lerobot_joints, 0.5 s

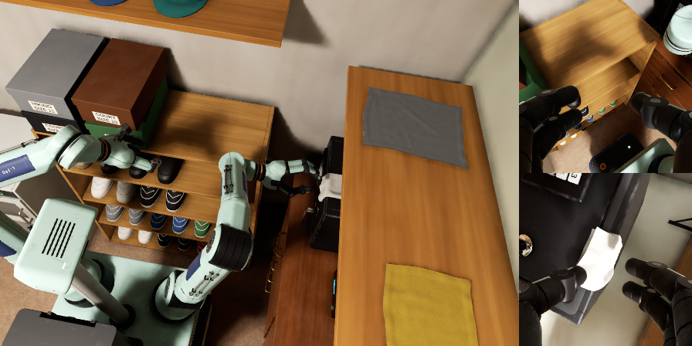R joints -7 -2 -7 123 -130 102 70, 456 -575 316, 17 -95 -27, 33 -20 92, 43, tips 0 -34 177, 15 32 178, -15 32 178. L joints -62 -1 8 91 -58 91 100, 348 -56 472, 55 -32 -77, -50 -87 0, 59, tips 0 42 177, 15 -40 178, -15 -40 178. Torso joints 403. Camera -247 -433 1398, 54 3 -84, 16 -98 7
{"right_j1.pos": -7.5, "right_j2.pos": -1.7, "right_j3.pos": -7.0, "right_j4.pos": 122.5, "right_j5.pos": -130.3, "right_j6.pos": 102.1, "right_j7.pos": 69.8, "right_grip.pos": 28, "right_thumb_x.pos": 0.0, "right_thumb_y.pos": -33.8, "right_thumb_z.pos": 177.0, "right_index_x.pos": 15.2, "right_index_y.pos": 32.2, "right_index_z.pos": 178.4, "right_middle_x.pos": -15.2, "right_middle_y.pos": 31.9, "right_middle_z.pos": 178.1, "left_j1.pos": -61.9, "left_j2.pos": -0.7, "left_j3.pos": 7.8, "left_j4.pos": 91.1, "left_j5.pos": -58.5, "left_j6.pos": 91.3, "left_j7.pos": 100.4, "left_grip.pos": 39, "left_thumb_x.pos": 0.0, "left_thumb_y.pos": 41.5, "left_thumb_z.pos": 176.5, "left_index_x.pos": 15.2, "left_index_y.pos": -40.5, "left_index_z.pos": 178.2, "left_middle_x.pos": -15.2, "left_middle_y.pos": -39.9, "left_middle_z.pos": 178.3, "t1.pos": 402.5}

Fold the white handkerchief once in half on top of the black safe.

{"right_j1.pos": -6.7, "right_j2.pos": -0.9, "right_j3.pos": -8.1, "right_j4.pos": 126.7, "right_j5.pos": -132.6, "right_j6.pos": 99.7, "right_j7.pos": 92.1, "right_grip.pos": 29, "right_thumb_x.pos": 0.0, "right_thumb_y.pos": -33.9, "right_thumb_z.pos": 176.9, "right_index_x.pos": 15.2, "right_index_y.pos": 32.3, "right_index_z.pos": 178.3, "right_middle_x.pos": -15.2, "right_middle_y.pos": 32.0, "right_middle_z.pos": 178.0, "left_j1.pos": -61.9, "left_j2.pos": -0.7, "left_j3.pos": 7.8, "left_j4.pos": 91.1, "left_j5.pos": -58.5, "left_j6.pos": 91.3, "left_j7.pos": 100.4, "left_grip.pos": 39, "left_thumb_x.pos": 0.0, "left_thumb_y.pos": 41.8, "left_thumb_z.pos": 176.6, "left_index_x.pos": 15.2, "left_index_y.pos": -40.9, "left_index_z.pos": 178.3, "left_middle_x.pos": -15.2, "left_middle_y.pos": -40.3, "left_middle_z.pos": 178.4, "t1.pos": 402.6}
